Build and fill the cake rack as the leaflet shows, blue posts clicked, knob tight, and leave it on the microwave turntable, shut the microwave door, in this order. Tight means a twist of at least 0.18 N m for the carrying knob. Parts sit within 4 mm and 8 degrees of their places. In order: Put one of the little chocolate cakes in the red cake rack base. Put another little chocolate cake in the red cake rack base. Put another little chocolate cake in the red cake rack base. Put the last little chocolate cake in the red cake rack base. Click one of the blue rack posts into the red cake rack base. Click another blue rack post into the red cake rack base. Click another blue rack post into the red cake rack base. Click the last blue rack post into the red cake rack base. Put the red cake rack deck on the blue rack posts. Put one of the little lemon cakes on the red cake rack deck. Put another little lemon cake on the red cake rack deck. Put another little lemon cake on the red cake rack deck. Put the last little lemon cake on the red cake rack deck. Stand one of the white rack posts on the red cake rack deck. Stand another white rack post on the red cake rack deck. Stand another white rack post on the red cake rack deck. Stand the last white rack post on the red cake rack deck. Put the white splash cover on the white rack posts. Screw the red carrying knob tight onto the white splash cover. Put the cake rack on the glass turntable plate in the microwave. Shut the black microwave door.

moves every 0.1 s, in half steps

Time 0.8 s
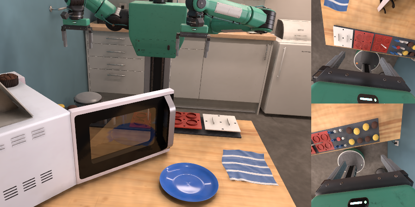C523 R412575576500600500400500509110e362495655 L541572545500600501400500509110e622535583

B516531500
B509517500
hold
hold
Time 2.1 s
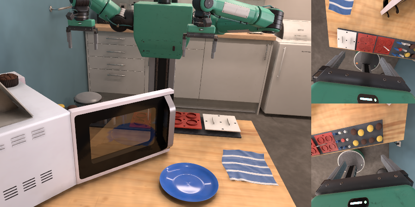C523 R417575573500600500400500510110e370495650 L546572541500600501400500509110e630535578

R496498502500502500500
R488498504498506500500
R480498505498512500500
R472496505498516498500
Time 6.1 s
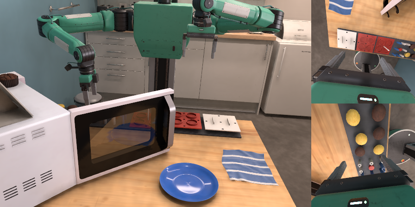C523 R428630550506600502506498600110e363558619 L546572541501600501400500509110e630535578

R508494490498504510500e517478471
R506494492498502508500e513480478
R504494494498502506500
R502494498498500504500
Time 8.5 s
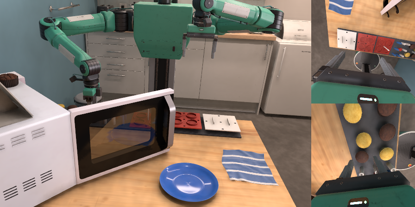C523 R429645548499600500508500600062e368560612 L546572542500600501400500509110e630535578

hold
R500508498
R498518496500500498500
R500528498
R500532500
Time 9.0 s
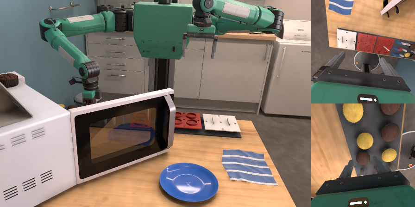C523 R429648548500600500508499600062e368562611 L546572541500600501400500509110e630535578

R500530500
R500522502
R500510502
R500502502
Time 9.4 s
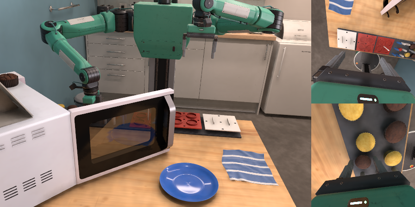C523 R429654547500600500508500600062e369564610 L546572541500600501400500509110e630535578

hold
R502498502500502500476
hold
hold
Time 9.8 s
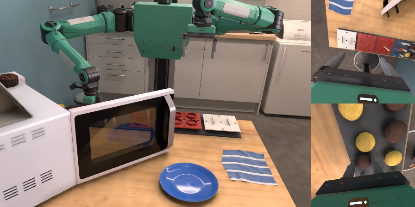C523 R429654547500600500509500600046e369564610 L546572542500600501400500509110e630535578

hold
R500496502
R500482502
R502464502
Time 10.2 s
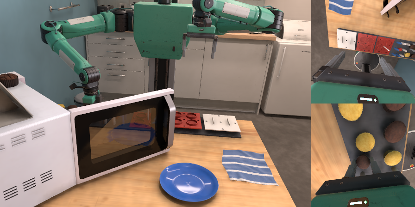C523 R429653547500600500509499600040e369564611 L546572541500600501400500509110e630535578

R510436502
R522418501
R550426498
R580444499e534478455
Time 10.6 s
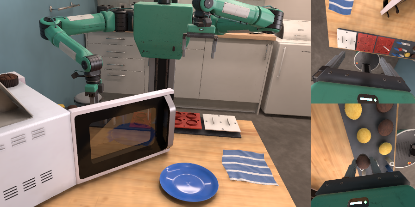C523 R435638547501600500509500600040e369559610 L546572542501600501400500509110e630535578

R598460497e550482440
R602468496
R602472498
R602472498
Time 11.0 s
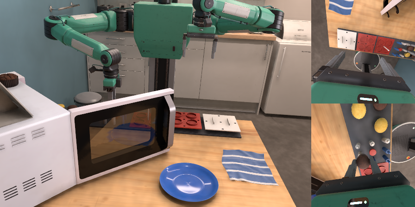C523 R456631546500600500509500600040e380556597 L546572541500600501400500509110e630535578

R602470498
R602470498500498500500
R602470498
R602472496e578486451
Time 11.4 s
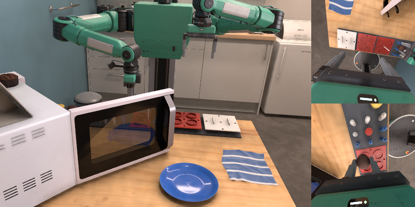C523 R478625545500600501508499600040e395554585 L546572541500600501400500509110e630535578

R600478496
R598490496
R578530499
R554568500
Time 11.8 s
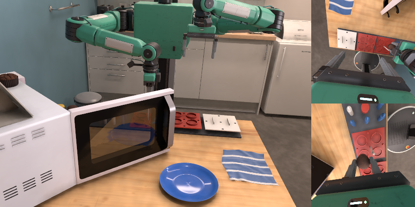C523 R498625544500600501508499600040e412554577 L547572542500600501400500509110e630535578

R532590501
R518592501
R508570502
R504544504
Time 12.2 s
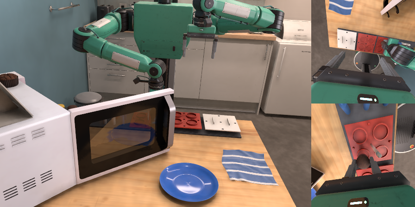C523 R503643543500600501508499600040e419565575 L546572541500600501400500509110e630535578

R502520502
hold
hold
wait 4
R496498502
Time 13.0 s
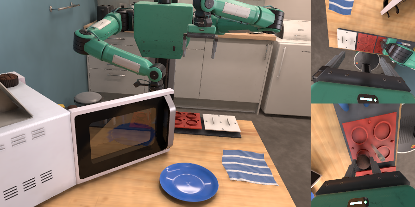C523 R504646543500600500508500600040e419567575 L546572541500600501400500509110e630535578

hold
hold
hold
R498506502
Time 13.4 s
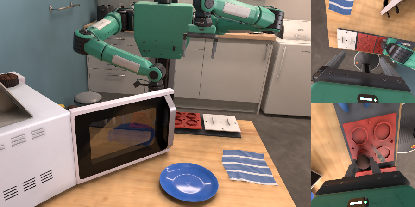C523 R503646543500600500508500600040e419567575 L546572541500600501400500509110e630535578

R498514504
R498520504
R498520502
R498518502
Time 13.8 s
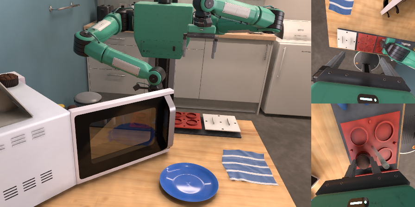C523 R503650544500600500508500600040e419569576 L546572541500600501400500509110e630535578

R500516502
hold
hold
hold
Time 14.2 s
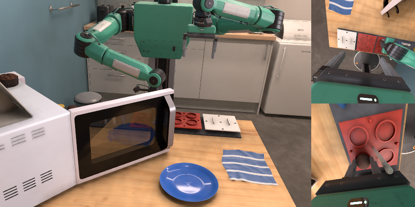C523 R503652544500600500508500600040e420570576 L546572541500600501400500509110e630535578

R498498502498500500514
hold
hold
hold
R498490502
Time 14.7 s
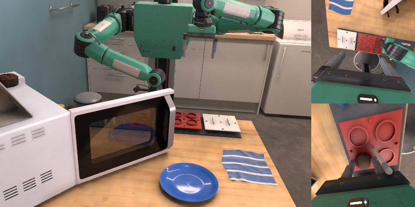C523 R503652544500600500508500600054e420570576 L546572541500600501400500509110e630535578

R498474502
R500448502
R500422502
R496404504
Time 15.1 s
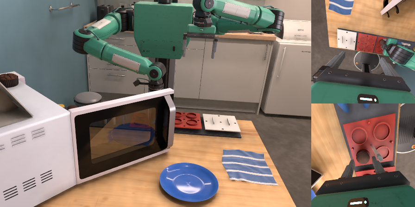C523 R503642544500600499508501600054e418565575 L546572541500600501400500509110e630535578

R492396504e488440498
R470414511502500500508
R435448520
R407482529
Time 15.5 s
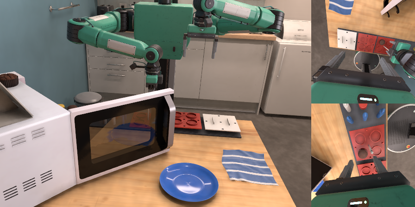C523 R497625546500600500508500600062e410554578 L547572541500600501400500509110e630535578

R397500534
R397512534500500500500
R399520532
R401524532
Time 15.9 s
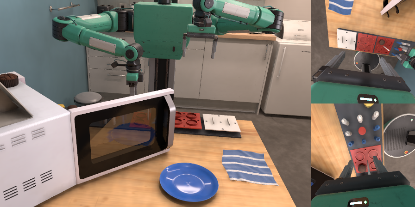C523 R475627553501600500508500600062e390555589 L546572542500600501400500509110e630535578

R403526531e424502561
R403528531
R403528531
R401528532
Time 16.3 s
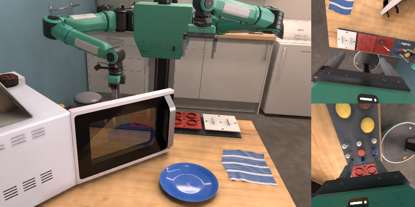C523 R454633559501600500508500600062e374556603 L546572542500600501400500509110e630535578

R403528531
R403528531
R403526531e451502578
R405526531e457498576
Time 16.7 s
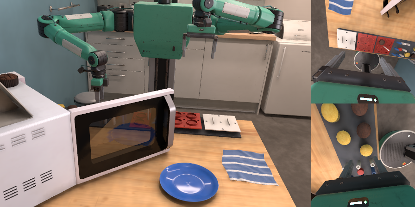C523 R433639566501600500508500600062e362558621 L546572541500600501400500509110e630535578

R407526529e463498573
R421522525
R445514518498502502500
R470508511
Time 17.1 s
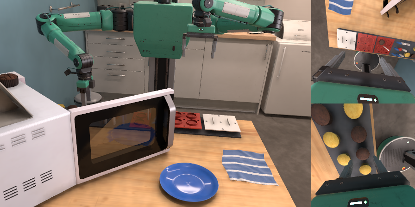C523 R416644571500600500509500600062e355558635 L546572542500600501400500509110e630535578

R490502504500500500500
hold
hold
hold
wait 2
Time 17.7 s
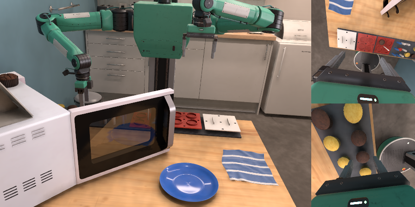C523 R414645571500600500509500600062e355558636 L546572542501600501400500509110e630535578

hold
R504498502
hold
hold
hold
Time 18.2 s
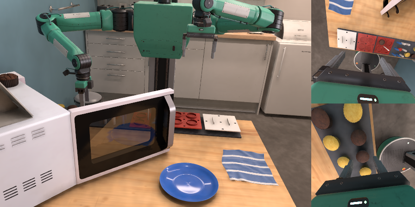C523 R415645571500600500509500600062e355558636 L546572542501600501400500509110e630535578

R500506502
R500516500
R500526500
R500532500
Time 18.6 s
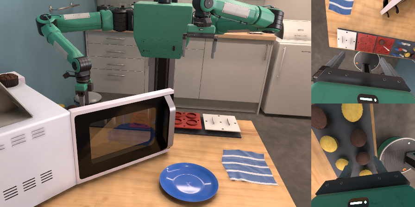C523 R415649571500600500509500600062e355559635 L546572541501600501400500509110e630535578

R502530500
R502522502
hold
hold
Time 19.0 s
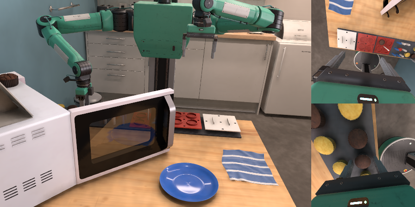C523 R415654571500600500509500600062e356561634 L546572541501600501400500509110e630535578

hold
R500498500500498502476
hold
R502498502500500500500
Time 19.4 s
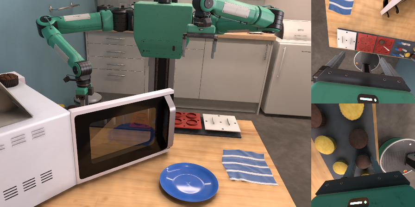C523 R415653571499600500508500600044e356561633 L546572541500600501400500509110e630535578

hold
R502490502
R502476502
R514456500
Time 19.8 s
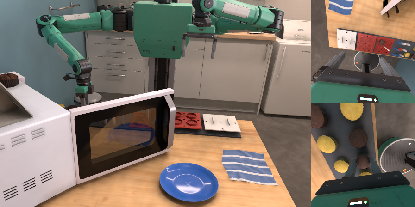C523 R415650571500600500508500600041e356560634 L546572541501600501400500509110e630535578

R536438499e505478482
R564436496
R586450493
R598464493
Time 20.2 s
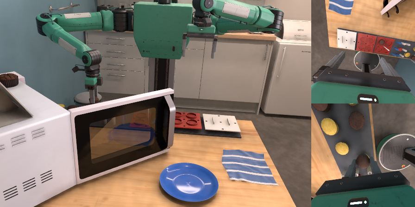C523 R430639570500600500508500600040e359557627 L546572542501600501400500509110e630535578

R602470490
R604476490
R606482492e561500414
R606488492e565496416
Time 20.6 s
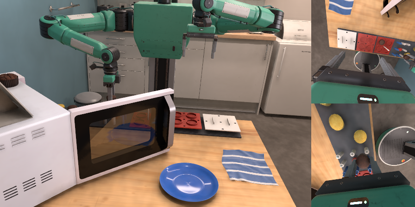C523 R452635567500600500508500600040e369557610 L546572541501600501400500509110e630535578

R604494490
R604500490
R604504492
R598520492
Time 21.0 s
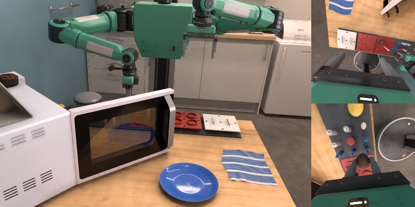C523 R474635564500600500509500600040e385559593 L546572541500600501400500509110e630535578

R584544495
R564552496
R540542499
R520524499
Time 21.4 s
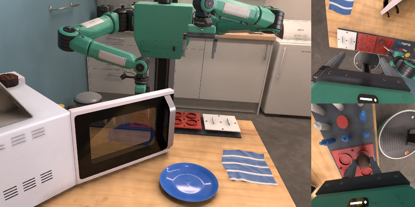C523 R486645563500600500508500600040e398566585 L546572541500600501400500509110e630535578

R506510502
hold
hold
hold
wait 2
